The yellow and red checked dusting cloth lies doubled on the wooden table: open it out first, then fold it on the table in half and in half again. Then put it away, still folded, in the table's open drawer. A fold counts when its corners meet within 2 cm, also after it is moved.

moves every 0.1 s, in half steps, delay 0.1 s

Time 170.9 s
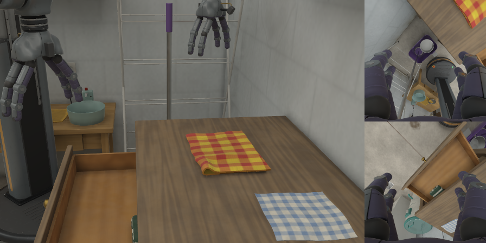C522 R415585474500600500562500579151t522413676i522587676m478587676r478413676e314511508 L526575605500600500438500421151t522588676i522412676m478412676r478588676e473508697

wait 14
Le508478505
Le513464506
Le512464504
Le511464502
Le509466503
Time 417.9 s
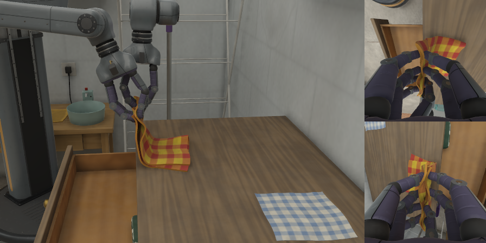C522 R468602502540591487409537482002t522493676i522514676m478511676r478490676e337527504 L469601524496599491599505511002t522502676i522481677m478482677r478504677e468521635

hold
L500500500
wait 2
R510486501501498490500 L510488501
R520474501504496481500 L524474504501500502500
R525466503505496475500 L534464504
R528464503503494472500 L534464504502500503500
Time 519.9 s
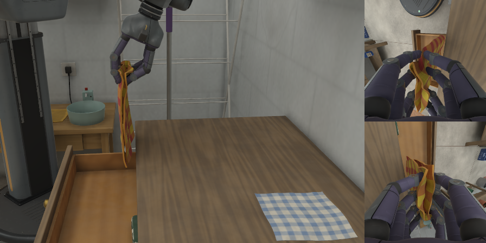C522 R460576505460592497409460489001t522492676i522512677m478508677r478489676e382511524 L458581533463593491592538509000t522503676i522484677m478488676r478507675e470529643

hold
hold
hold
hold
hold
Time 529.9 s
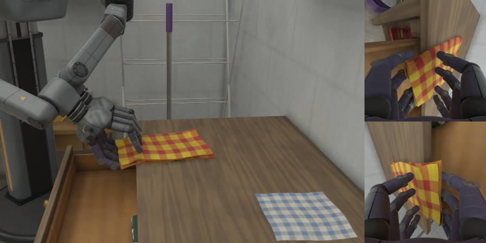C522 R461635504571569508431572493051t522465676i522535676m478535676r478465676e316553514 L458636532571570509569428508051t522535676i522465676m478465676r478535676e442538615

R459494496 L456492495
R449482495498500501500 L446480494498500501500
R456460495499500506500 L452460495499500506500
R473434498499498513500 L470434498499500513500
R500420500498498516500 L499422503500500514500
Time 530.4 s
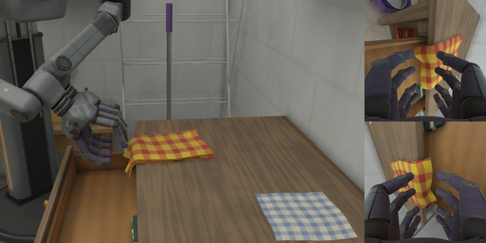C522 R450629503569572508429570492051t522465676i522535676m478535676r478465676e306547512 L446629530569572508571431508051t522535676i522465676m478465676r478535676e440537613

R534426502501500516500 L536426508500500514500
R560438504500500514500 L561438513499498513500
R576448503500498512500 L576450515499498510500
R581458505499500510500 L582462516499500510500
R584466508495500508500 L582468516499500510500
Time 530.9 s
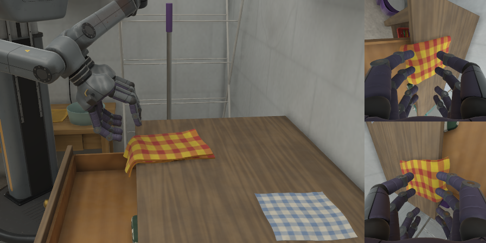C522 R463611503560580508421561491051t522465676i522535676m478535676r478465676e317541508 L459612533560580507579440509051t522535676i522465676m478465676r478535676e455528621

R585470510492500505500 L581474519497500509500
R586474511492500505500 L581476519492498510500
R588476510490500507500 L584480520492496510500
R588480510487498506500 L584482520490496511500
R588482510486496504500 L584484520490496511500
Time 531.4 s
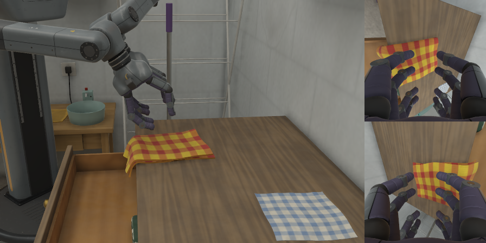C522 R487604506555584502417555487051t522465676i522535676m478535676r478465676e342540510 L481606538552586503585448513051t522535676i522465676m478465676r478535676e467523635

R587484513486494504500 L581486519489496512500
R585486514486494504500 L580490517488496510500
R581490512486494504500 L579492518487494509500
R575494509488496503500 L569496518488494508500
R564498506489496502500 L556498514490496507500
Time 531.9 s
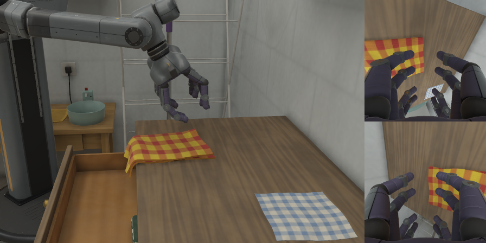C522 R510601509551586496416548476051t522465676i522535676m478535676r478465676e369535520 L503603543543590496588459523051t522535676i522465676m478465676r478535676e474522649

R544500505491496501500 L540500510492496505500
R518500502 L517498504
hold
hold
hold
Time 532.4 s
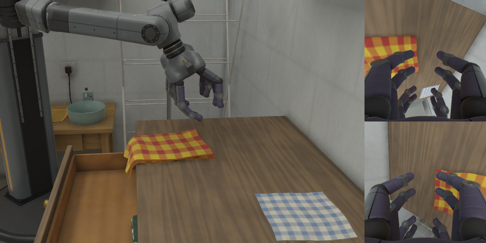C522 R518600510550586492416546472051t522465676i522535676m478535676r478465676e381531528 L510603544540591492589464526051t522535676i522465676m478465676r478535676e476523653

hold
L501500502
R501500502
hold
R500500500
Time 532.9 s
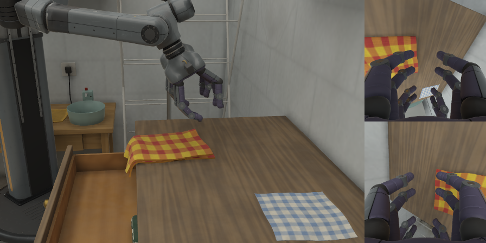C522 R518601510550586492416546472051t522465676i522535676m478535676r478465676e380532528 L510603544540591492589463526051t522535676i522465676m478465676r478535676e476523653

hold
hold
R514498500498498494500 L508500509506498487500
R527498502499498487500 L515500516511496474500
R532500501499498484500 L518500517515496469500
R532500501499496484500 L518500517514496470500
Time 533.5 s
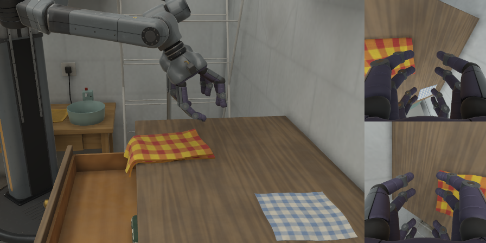C522 R521601510554584492418550471051t522465676i522535676m478535676r478465676e381532529 L512603546549587496585454526051t522535676i522465676m478465676r478535676e475521652

R520500501 L511500510507496481500
L503500505503498493500
R500498500499500498500
hold
hold
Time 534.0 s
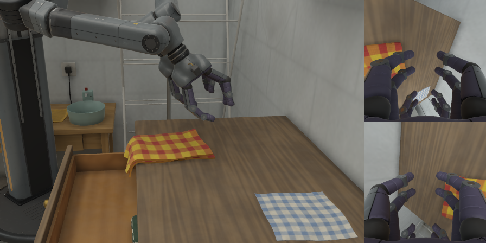C522 R526600510560580493423556469051t522465676i522535676m478535676r478465676e382534531 L515602549561579503576440524051t522535676i522465676m478465676r478535676e474520649

hold
hold
R498500501 L499500498
hold
hold
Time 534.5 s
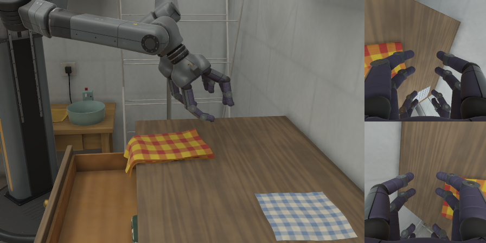C522 R526600510560579493423556469051t522465676i522535676m478535676r478465676e382534531 L515602548561579503577440524051t522535676i522465676m478465676r478535676e474520649

L500500500
hold
R500502500 L501504502
R500516500e500516500 L500516500e500516500
R500534500e500534500 L500532500e499532498
R500548500e500544500 L500546500e499542498
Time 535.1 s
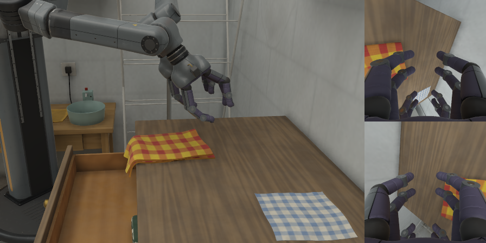C522 R526601510560579493423556469051t522465676i522535676m478535676r478465676e382535531 L515603548561579503577440524051t522535676i522465676m478465676r478535676e474522648

R502550499e501544502 L502552499e499546498
R500548500e501544502 L500550500e499546498
R498540501e500542500 L498540501e500542500
R500532500e499538498 L498532501e500538500
R500524500e500534496 L498524501e501534502
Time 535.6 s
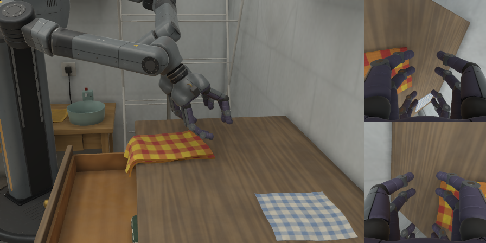C522 R526614510560580493423556469051t522465676i522535676m478535676r478465676e382547531 L515616548561579503577440524051t522535676i522465676m478465676r478535676e474534648

Re498520497 L500510500
hold
hold
hold
hold
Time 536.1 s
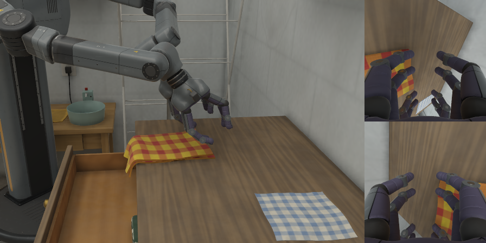C522 R526618510560579493423556469051t522465676i522535676m478535676r478465676e382552531 L515620548561579503577440524051t522535676i522465676m478465676r478535676e474538648

L507510500
L513516501
L512516500
L505514497
L503514493
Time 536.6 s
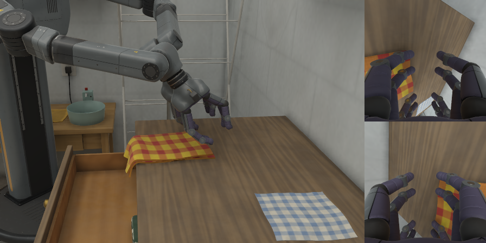C522 R526618510560580493423556469051t522465676i522535676m478535676r478465676e382552531 L517623548561579503577440524051t522535676i522465676m478465676r478535676e474539648

L501512490
L500510488
L502508489
L501508490
L500506493
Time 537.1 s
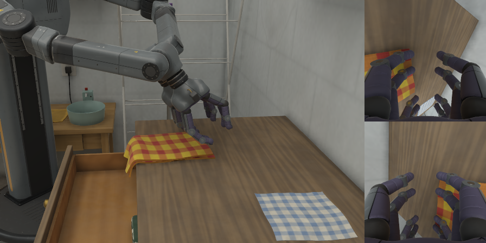C522 R526618510560580493423556469051t522465676i522535676m478535676r478465676e382552531 L517626546561579503577440524051t522535676i522465676m478465676r478535676e472541645

L500504496
L501502497500500500500
Li500499501
L500500500
hold
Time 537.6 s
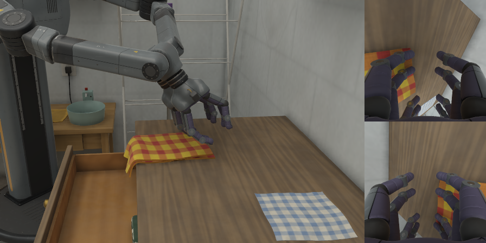C522 R526618510560579493423556469051t522465676i522535676m478535676r478465676e382552531 L517627545561579503577441524050t522535676i522466676m478465676r478535676e471542643

hold
R506514501 L500502500
R509528503 L500504500
R510534505 Li500498500
R510528501 L501504502
R506520501 Li500497501
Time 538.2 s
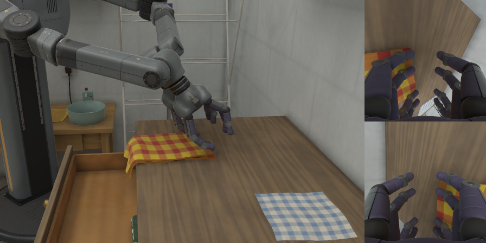C522 R527624510560580493423556469051t522465676i522535676m478535676r478465676e385553535 L517627545561580503577441524049t522535676i522467676m478465676r478535676e471542643

R503514501 L500504500
R503510501 Li500496501
R502508499
L503504501i500495501
Rm500501500
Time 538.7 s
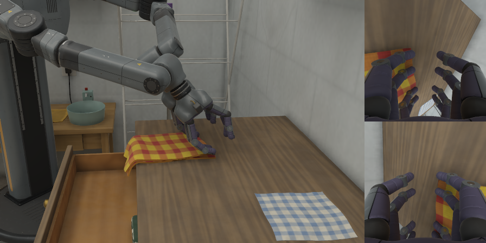C522 R528627510560580493423556469051t522465676i522535676m478534676r478465676e387553538 L517627545561580503577441524049t522535676i522467676m478466676r478535676e471542643

R500504500 Li500495501
Rm500502500 Li500494501m500499501
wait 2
Rm500503501 Li500494501m500499500
R502506499 L500506500
R502506496 Li500493501
R503506493m500504501
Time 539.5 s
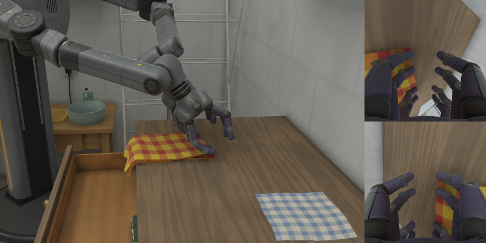C522 R528627510560580493423556469051t522465676i522535676m478534675r478465676e387553538 L517627545561580503577441524049t522535676i522466676m478465676r478535676e471542643

R503506493
R503504491
R504506488 Li500492502
R504506488m500505501
R501504487
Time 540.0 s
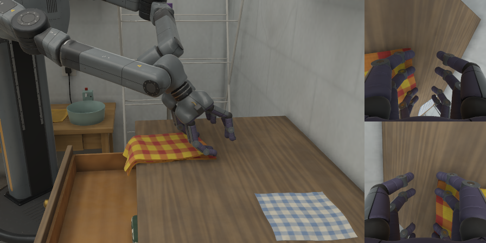C522 R529627509560580493423556469051t522465676i522535676m478533675r478465676e389552540 L517627545561579503577441524050t522535676i522466676m478465676r478535676e471542643

R501504487m500506502
R502506489 Li500492501
R502504492m500507502 L501508502
R501506490 Li500491501
hold
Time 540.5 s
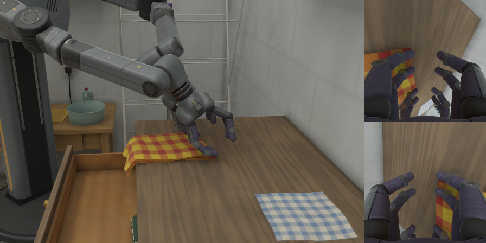C522 R529627507560580493423556469051t522465676i522535676m478534676r478465676e391551541 L517627545561579503577441524050t522535676i522466676m478465676r478535676e471542643

hold
Rm500507501
hold
Lm500499499
Li500490502
hold
Lm500499500
R499506491
R500506488m500508501 Lm500499501
R501506487 L500508500
R502504489 Li500490502
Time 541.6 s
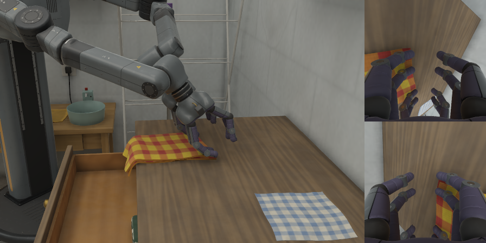C522 R529627506560580493423556469051t522465676i522535676m478534676r478465676e391551542 L518627545561580503577441524050t522535676i522466676m478465675r478535676e471542643

R500504488
R500504488
R501502487 Li500489501
R501500487 Lm500500501
R501500490
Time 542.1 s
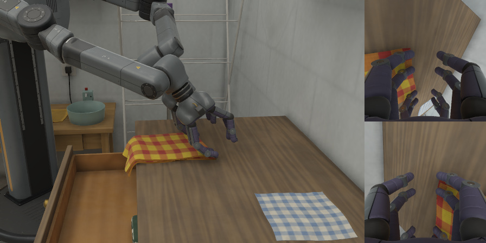C522 R529626505560580493423556470051t522465676i522535676m478536676r478465676e393549544 L517627544561580503577441524050t522535676i522466676m478464676r478535676e471542643

R500500493m500504501 Li500489502
R500500493
R500498493m500502501 Lm500500499
R501496494
R498490497m500500501 Lm500500499
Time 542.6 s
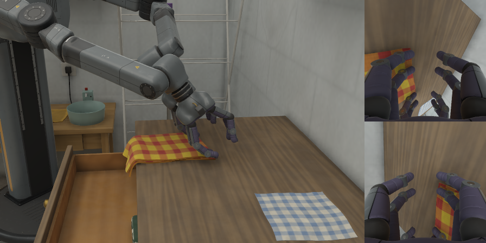C522 R529626503560580493423556469051t522465676i522535676m478539677r478465676e393548544 L518627544561580503577441524050t522535676i522466676m478465676r478535676e471542643

R493482500m500499500
R487476506m500497499 Li500488502
R479476516m500496499
R479482519m500497499
Lm500500501
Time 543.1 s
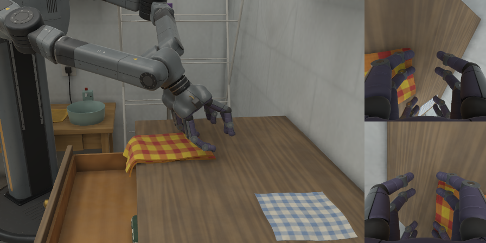C522 R526620504560579492423556469051t522465676i522535676m478537676r478465676e385551534 L518627544560580503577441524050t522535676i522465676m478465675r478535676e471542643

R499500503
hold
hold
hold
R504514521
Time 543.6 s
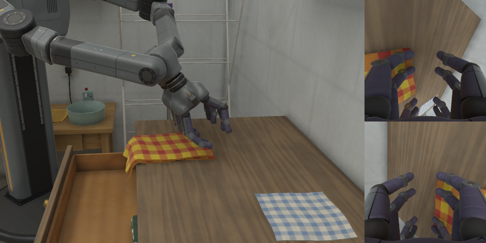C522 R525619506560579493423556469051t522465676i522535676m478535676r478465676e382552531 L518627545560580503577441524051t522535676i522465676m478465676r478535676e471542643

R510526541
R512532537
R510526520
R507520503
R506510494 Lm500500499
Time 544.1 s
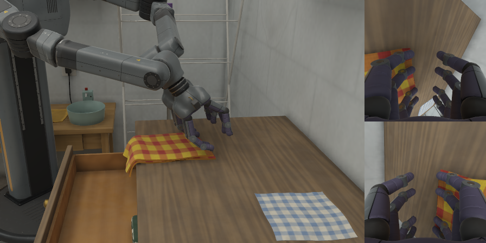C522 R527625513560580493423556469051t522465676i522535676m478535676r478465676e384554535 L518627545560580503577441524051t522535676i522465676m478465676r478535676e471542643

R503506486 Li500488502
R504504483
R505502482 Lm500499500
R506502480
R506502480
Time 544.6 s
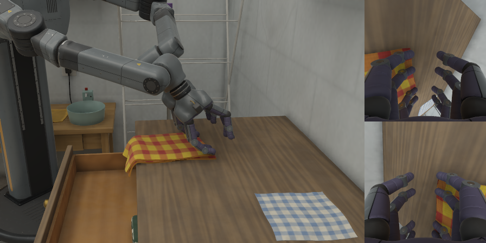C522 R528627510560580493423556469051t522465676i522535676m478534676r478465676e387553538 L518627545561580503577441524051t522535676i522465676m478465675r478535676e471542643

R506502484m500502501
R505500485m500503501
R506500487 Lm500499501
R505500485
R501502487
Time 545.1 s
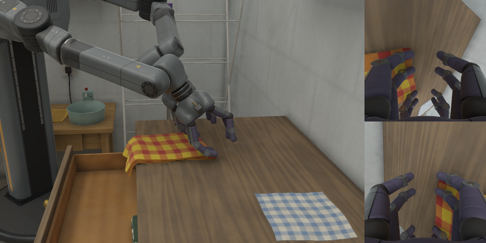C522 R529626505560580493423556469051t522465676i522535676m478534676r478465676e391550542 L518627545560580503577441524051t522535676i522465676m478465676r478535676e471542643

R502498489m500503500
R502496489
R501492494
R497488499
R487482501m500499500
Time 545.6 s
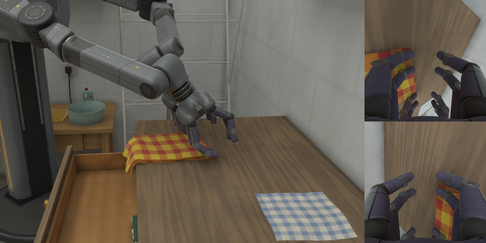C522 R529625503560580493423556469051t522465676i522535676m478537676r478465676e393548543 L518627545560580503577441524051t522535676i522465676m478465676r478535676e471542643

R474480505
R468480509m500498500
R463478509
R454474510
R453474509
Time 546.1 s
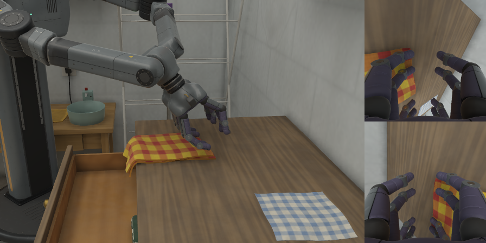C522 R522619504560579492423556469051t522465676i522535676m478535676r478465676e379552528 L518627545560580503577441524051t522535676i522465676m478465676r478535676e471542643

R472486504
L500508500m500500499
hold
hold
hold
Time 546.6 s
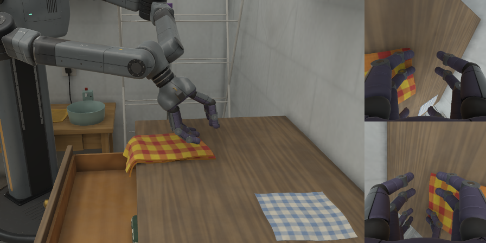C522 R516616506560579493423556469051t522465676i522535676m478535676r478465676e371553522 L518627544560580503577441524051t522535676i522465676m478465676r478535676e471542643

Li500488501
Lm500500501
hold
hold
R509520503
R519538507 Li500488502
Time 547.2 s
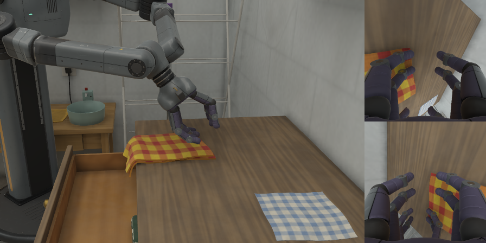C522 R516616506560579493423556469051t522465676i522535676m478535676r478465676e371553522 L518627544560580503577441524051t522535676i522465676m478465676r478535676e471542643

R521544510
R514538507
R507530503
R503520501
R502514499 Li500489502
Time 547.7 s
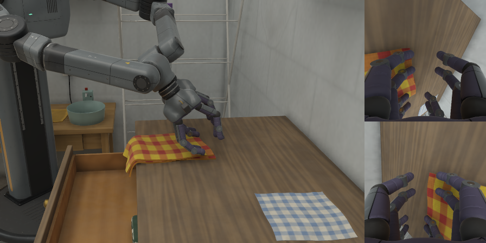C522 R520626507560580493423556469051t522465676i522535676m478535676r478465676e377555528 L518627545560580503577441524051t522535676i522465676m478465676r478535676e471542643

R502510499
R503508498500502500500 L502508499
R505508497m500503501 L508508497500502500500
R507506496500504500500 L513508494500504500500
R510506493500506500500m500504501 L517508494499504498500
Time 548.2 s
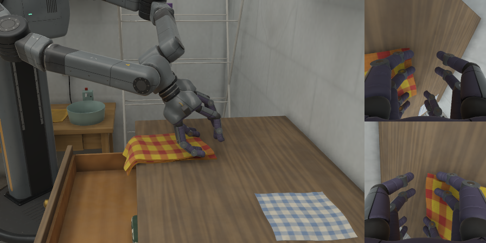C522 R520627507560580492422555470051t522465676i522535676m478532675r478465676e378556529 L518627544560580503577441523052t522535676i522463676m478465676r478535676e471542643

R513506491499506498500m500505501 L520508494499506498500i500491502
R512506490499506498500 L523508492499506498500
R512506490500508500500m500505501 L525510491499506498500i500493502
R512506490500508500500m500505501 L523510492499508498500
R512508490499506498500m500505501 L523510495499508498500i500494501
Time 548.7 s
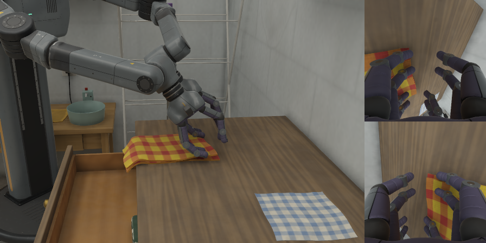C522 R523627505559580489421556475051t522465676i522535676m478534675r478465676e381554531 L523627542560580499579441519053t522535676i522463677m478465676r478535676e471542642

R511508491499506498500m500505502 L523510495501506497500i500494501
R509508492498506501500m500506502 L520510494501506497500i500495501
R508508490498506501500 L517510494
R507508493 L515510497499502498500i500495501
R506508494499502498500 L511510498499502498500i500496501
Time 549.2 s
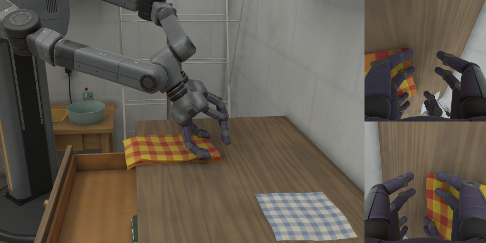C522 R525627503559580486419555479051t522465676i522535676m478534676r478465676e385552535 L527627540560580497579441515053t522535676i522463676m478465676r478535676e471542642

L507510500499502498500
Rm500506501
L506508501i500496501
Rm500507501
hold
R501504497m500507502 L506506501
R501494497e498490501 L506494501i500496501e500484500
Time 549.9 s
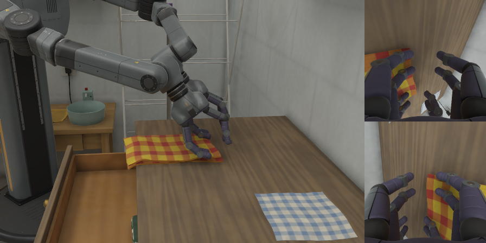C522 R525627503559580486420556479051t522465676i522535676m478535676r478465676e385552535 L527627540560580496579441514052t522535676i522464676m478465676r478535676e471542642

R501476497e499470503 L506476501e500466500
R499458498e500456500 L503456501i500498500e500456500
R500446500m500500499e498452497 L498446501i500502499e501452502
R498444501m500496499e497454495 L498444501i500504499e504452502
R500452500m500495499e498456497 L500452500e501456502
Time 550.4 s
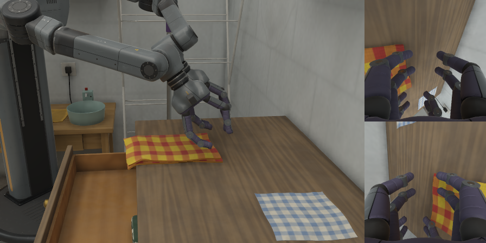C522 R525617503559579485420556479051t522465676i522535676m478540677r478465676e385544535 L528617540561579496579440514054t522535676i522462676m478465676r478535676e471533642

R500464500m500496499e501462502 L500464500e499462498
R501478502e504468507 L500478500e497468495
hold
hold
L500502500
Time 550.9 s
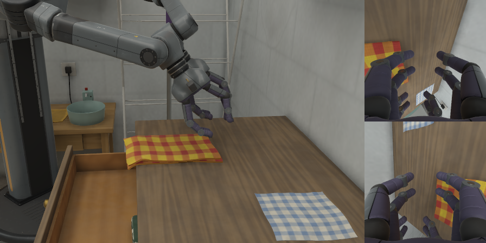C522 R525610503559579485420556479051t522465676i522535676m478535676r478465676e385534535 L528610540561579496579440514051t522535676i522464676m478465676r478535676e471524642

R501498497
hold
R494498502502500499500t500494500i500506500m500506500r500494500 L491498501t500506500i500495500m500494500r500506500
R479498504506500498500 L473498498503500501500
R462500503512498500500 L453500494506498498500i500495500
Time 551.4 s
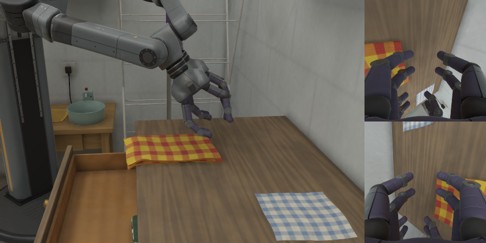C522 R524610503559579486420556480056t522462676i522538676m478538676r478463676e385535534 L527610540561579496579440514056t522538676i522462676m478463676r478537676e471524642

R449500502515498497500 L436500489508498497500
R437502502517498496500 L424500489509498499500
R428502503517496496500 L415500490509498499500
R422502505518496498500 L411502491508498497500
R418502503517496496500 L409502488508498497500
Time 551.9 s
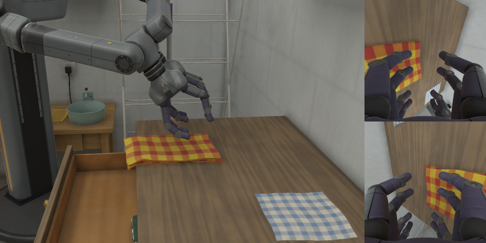C522 R508610504561579498422561486062t522459676i522541676m478541676r478459676e366541521 L507610538562579502578438511062t522541676i522459676m478460676r478540676e468524638

R417504501514498496500 L409502488508498497500
R418504498512498497500 L409504488505498497500
R416504499509496496500 L409504488505498497500
R415508498507496496500 L409506488505498497500
R414510496504498495500 L409508488502498496500
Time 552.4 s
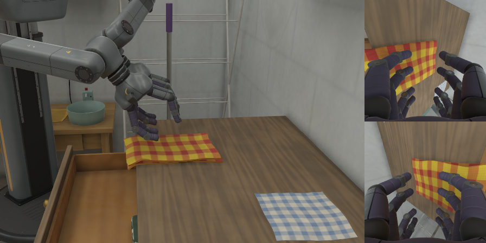C522 R485611504564576507424565491063t522459676i522541676m478541676r478459676e341546512 L482611534564576507576435509062t522541676i522459676m478460676r478540676e462526629

R410512494504500495500 L410512486501500494500
R412514493504500495500 L413514487501500494500
R420514490501498494500 L421514489500500496500
R431514492500498496500 L434512490500500496500e466496465
R444512494 L446512494e469490467
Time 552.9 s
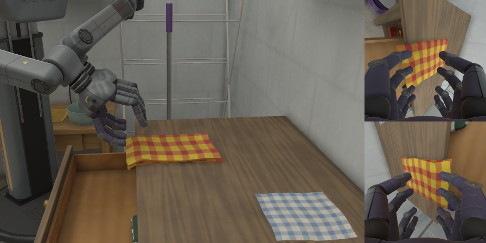C522 R462615502568573508428568492063t522459676i522541676m478541676r478459676e316545510 L459615531568573508572432509062t522541676i522459676m478460676r478540676e452529619

R461508494499500498500 L461508494499500498500e477496479
R482506498 L482504498
hold
hold
hold
